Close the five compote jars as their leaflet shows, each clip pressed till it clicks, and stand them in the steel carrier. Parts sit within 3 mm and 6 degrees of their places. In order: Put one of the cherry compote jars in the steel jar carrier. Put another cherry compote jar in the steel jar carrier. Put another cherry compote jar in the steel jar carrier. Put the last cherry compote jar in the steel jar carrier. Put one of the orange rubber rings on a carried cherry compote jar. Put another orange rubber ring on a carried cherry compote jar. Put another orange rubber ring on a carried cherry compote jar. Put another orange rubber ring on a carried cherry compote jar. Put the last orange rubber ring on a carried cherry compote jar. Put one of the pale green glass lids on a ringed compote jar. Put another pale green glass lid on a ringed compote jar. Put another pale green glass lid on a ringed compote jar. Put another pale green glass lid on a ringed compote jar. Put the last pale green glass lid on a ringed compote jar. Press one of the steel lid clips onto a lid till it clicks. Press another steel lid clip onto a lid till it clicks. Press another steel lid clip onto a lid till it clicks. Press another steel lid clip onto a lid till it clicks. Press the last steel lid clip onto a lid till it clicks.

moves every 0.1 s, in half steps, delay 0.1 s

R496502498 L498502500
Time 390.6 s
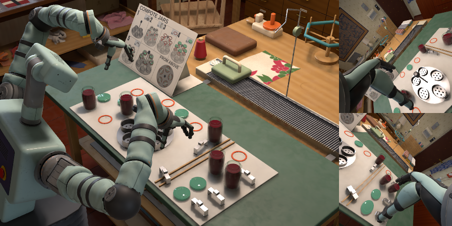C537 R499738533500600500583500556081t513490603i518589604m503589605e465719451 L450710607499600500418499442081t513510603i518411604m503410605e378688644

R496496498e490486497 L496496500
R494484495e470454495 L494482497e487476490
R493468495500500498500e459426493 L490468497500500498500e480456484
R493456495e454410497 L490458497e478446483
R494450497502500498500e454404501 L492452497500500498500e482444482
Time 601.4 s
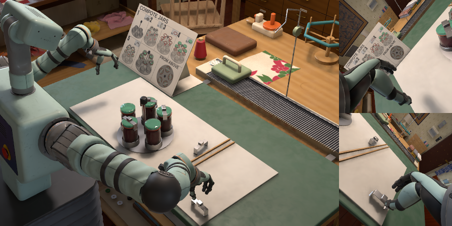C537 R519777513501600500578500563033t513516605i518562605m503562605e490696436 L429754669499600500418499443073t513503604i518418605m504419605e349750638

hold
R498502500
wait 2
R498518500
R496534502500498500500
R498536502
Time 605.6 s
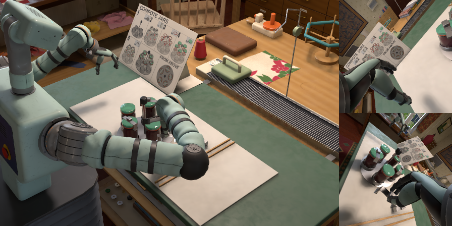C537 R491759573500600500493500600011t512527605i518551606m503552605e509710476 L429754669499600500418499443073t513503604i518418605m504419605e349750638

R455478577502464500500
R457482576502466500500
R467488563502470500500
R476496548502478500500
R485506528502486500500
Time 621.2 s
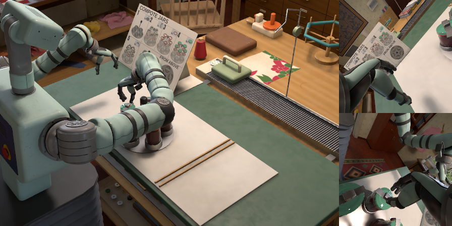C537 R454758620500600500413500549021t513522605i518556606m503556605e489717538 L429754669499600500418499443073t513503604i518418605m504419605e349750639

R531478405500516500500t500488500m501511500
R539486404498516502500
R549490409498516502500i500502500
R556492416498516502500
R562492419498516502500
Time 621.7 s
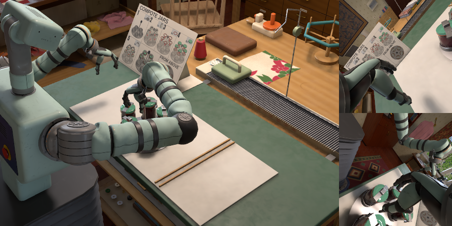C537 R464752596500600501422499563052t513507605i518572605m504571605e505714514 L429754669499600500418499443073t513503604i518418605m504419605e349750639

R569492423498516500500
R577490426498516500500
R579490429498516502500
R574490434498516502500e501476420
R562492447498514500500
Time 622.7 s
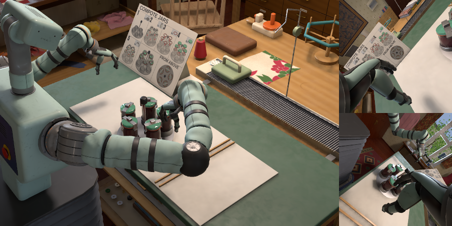C537 R496748566499600501440499580053t513506605i518572605m504572605e509707476 L429754669499600500418499443073t513503604i518418605m504419605e349750638

hold
hold
hold
hold
hold
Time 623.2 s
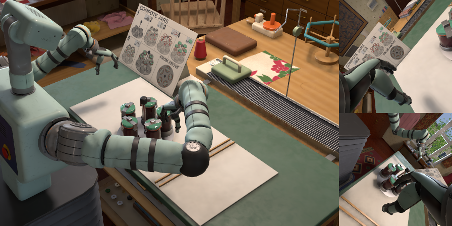C537 R496748566500600500440500580053t513506605i518572605m504572605e509707476 L429754669499600500418499443073t513503604i518418605m504419605e349750638

hold
hold
hold
hold
hold
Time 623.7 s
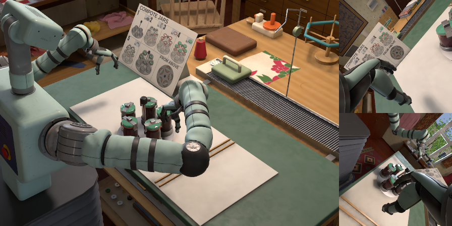C537 R496748566500600500440500580053t513506605i518572605m504572605e509707476 L429754669499600500418499443073t513503604i518418605m504419605e349750638

done
